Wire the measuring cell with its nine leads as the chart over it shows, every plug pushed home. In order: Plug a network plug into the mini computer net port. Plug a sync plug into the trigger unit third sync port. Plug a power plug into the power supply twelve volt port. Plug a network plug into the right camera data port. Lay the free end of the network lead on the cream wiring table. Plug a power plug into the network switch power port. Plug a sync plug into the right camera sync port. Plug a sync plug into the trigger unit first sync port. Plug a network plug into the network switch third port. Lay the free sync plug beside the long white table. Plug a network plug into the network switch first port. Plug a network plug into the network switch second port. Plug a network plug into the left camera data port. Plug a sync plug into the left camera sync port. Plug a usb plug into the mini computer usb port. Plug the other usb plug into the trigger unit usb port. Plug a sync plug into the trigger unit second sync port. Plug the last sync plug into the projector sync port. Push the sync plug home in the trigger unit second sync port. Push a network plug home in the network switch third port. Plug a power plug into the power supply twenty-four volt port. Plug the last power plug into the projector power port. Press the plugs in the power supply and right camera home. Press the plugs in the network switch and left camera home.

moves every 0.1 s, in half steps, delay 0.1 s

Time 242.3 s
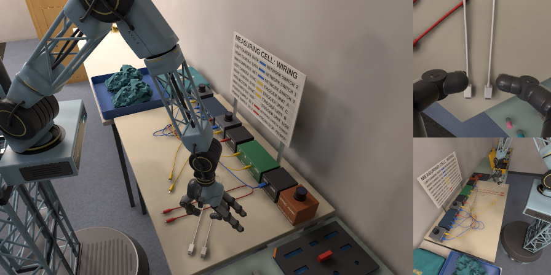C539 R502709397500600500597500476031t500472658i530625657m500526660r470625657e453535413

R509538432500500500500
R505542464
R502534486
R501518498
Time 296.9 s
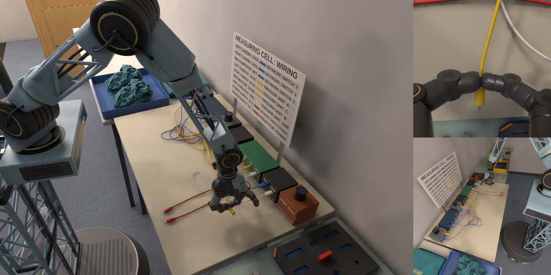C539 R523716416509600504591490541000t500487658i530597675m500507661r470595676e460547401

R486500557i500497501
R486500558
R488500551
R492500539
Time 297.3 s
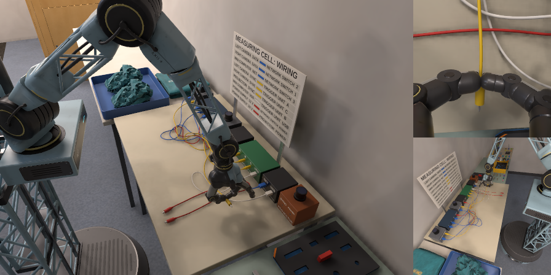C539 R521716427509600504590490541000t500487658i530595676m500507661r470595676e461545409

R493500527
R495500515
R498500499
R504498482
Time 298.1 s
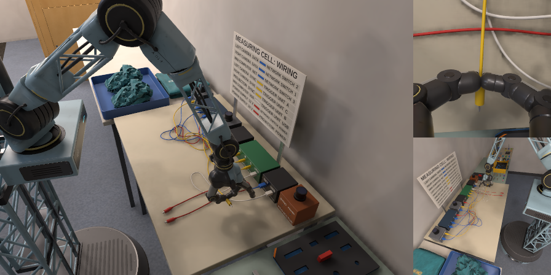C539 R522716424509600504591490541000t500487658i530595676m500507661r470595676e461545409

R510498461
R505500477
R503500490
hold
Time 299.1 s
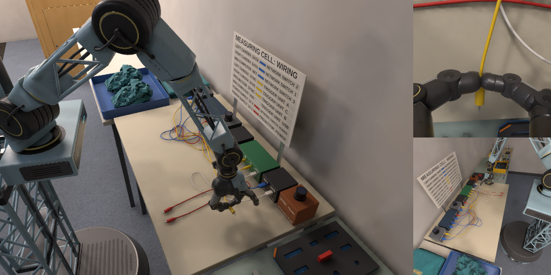C539 R524716417509600504591490541000t500487658i530595676m500507661r470595676e461547402

R506500487500502500500
R508500488
R506500487
R506500487
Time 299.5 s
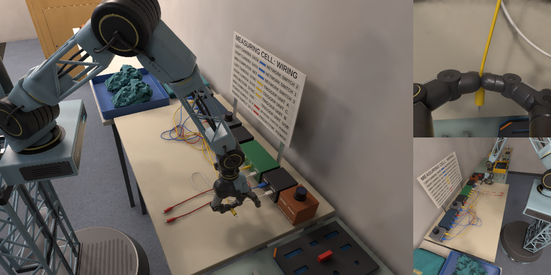C539 R525716415509600504591490541000t500487658i530595676m500507661r470595676e461548401

R507498485
R509498484
R507498483
R507500483
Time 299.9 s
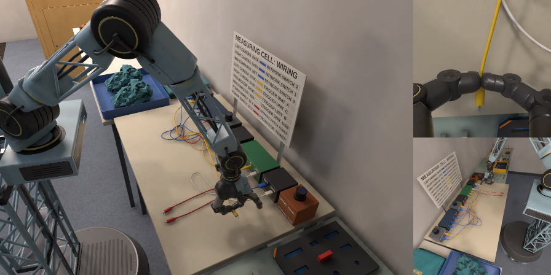C539 R526716413509600504591490541000t500487658i530595676m500507661r470595676e461548400

R507500483501502498500
R508500482
R507498483
R508498488
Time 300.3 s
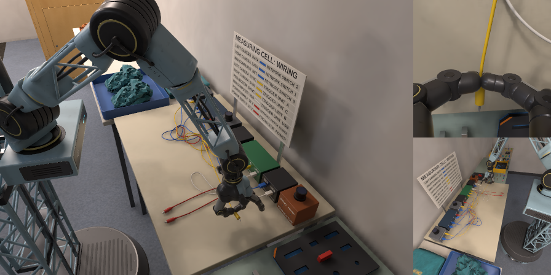C539 R528716410510599504591490540000t500487658i530595676m500507661r470595676e461549398

R508500488
R508500488
R506500487
R508498488
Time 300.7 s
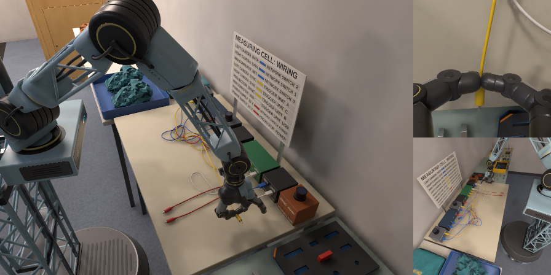C539 R529716408510599504591490540000t500487658i530595676m500507661r470595676e461550396

R508500488
R508500488
R506500487
R506500487501502498500
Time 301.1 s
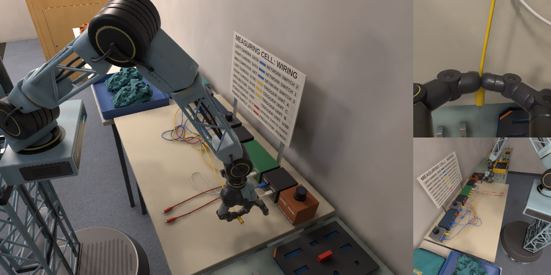C539 R531716406510599504591490540000t500487658i530595676m500507661r470595676e461551394

R506500487
R508500488
R508498488
R507498490
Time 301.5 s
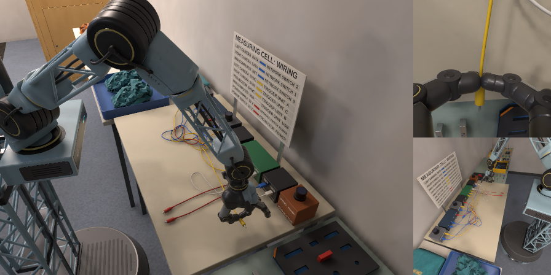C539 R532716404510599504591489539000t500487658i530595676m500507661r470595676e461551393

R506500489
R506500489
R507500490
R507498490
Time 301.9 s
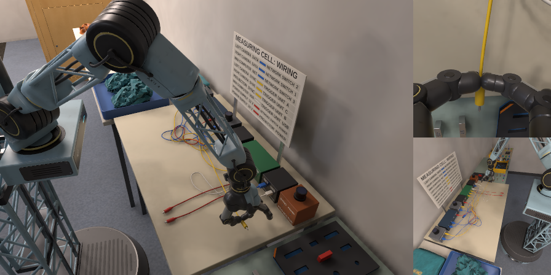C539 R533716402510599504591489539000t500487658i530595676m500507661r470595676e461552391

R507498490
R507500490501502498500
R506500489
R505500491
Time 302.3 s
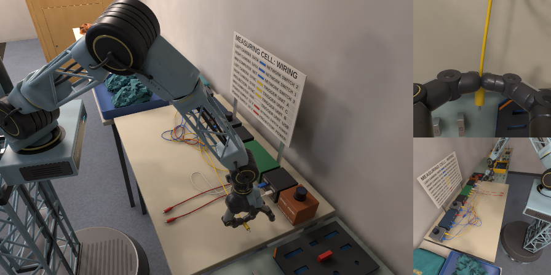C539 R535716400511599504592488538000t500487658i530595676m500507661r470595676e461553390

hold
R501500498
hold
hold
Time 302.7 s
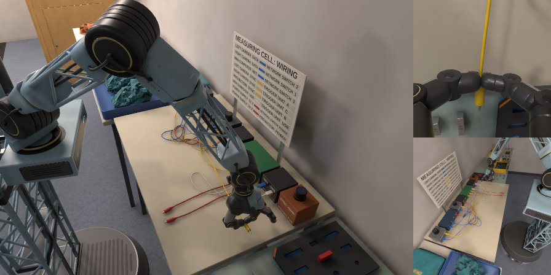C539 R536716399511599504592488538000t500487658i530595676m500507661r470595676e461553389

R500492500500496500500
R502484501501488498500
R507474504503468497500
R513468511506448495500
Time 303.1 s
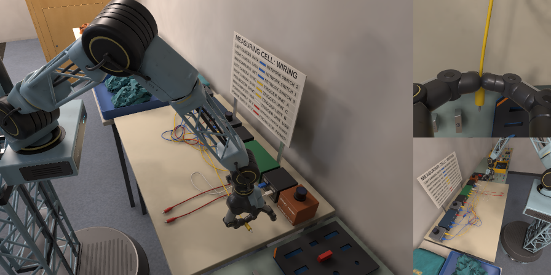C539 R536714399512599505589487543000t500487658i530594676m500507661r470595676e460553388

R524472516508432496500e476532415
R534482525509422497500e487556408
R541494530511416497500e500578414
R545500531513416500500e511590430
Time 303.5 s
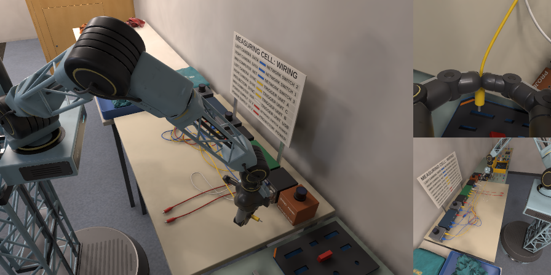C539 R541709403509598515558482580000t500487658i530595676m500507661r470595676e456558374

R543508530515416500500e525602447
R543514528514416502500e536608467
R542522526511416504500e545612489
R543528524511420506500
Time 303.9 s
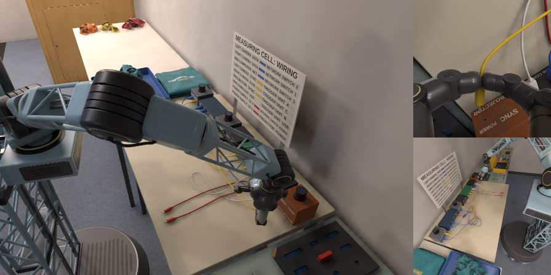C539 R550711409495596526503474597000t500487658i530595676m500507661r470595676e460577363

R539532523509430505500
R534534519507444504500
R527530515503464503500
R520524510499480502500
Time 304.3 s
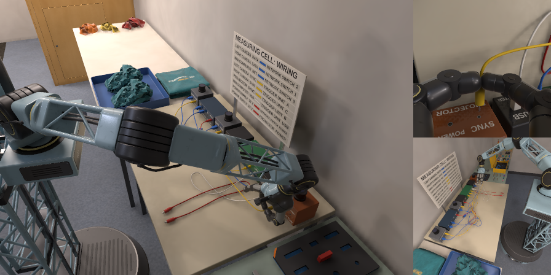C539 R557717413479594526461468586000t500487658i530595676m500507661r470595676e470597367

R513518506
R509512505
hold
hold
